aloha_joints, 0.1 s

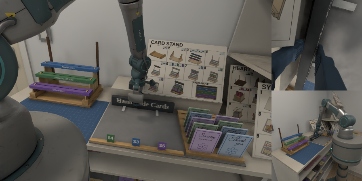R joints 45 54 101 20 15 -132, 468 -405 44, 19 -7 -98, -91 35 -21, 32. Torso joints 359. Base. Camera -216 -193 478, 86 -25 -45, -24 -97 8
[0.782, 0.940, 1.766, 0.345, 0.254, -2.312, 0.36, 0.359, 0.000, 0.000, 0.000]

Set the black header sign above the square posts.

[0.784, 0.942, 1.767, 0.353, 0.249, -2.320, 0.36, 0.359, 0.000, 0.000, 0.000]
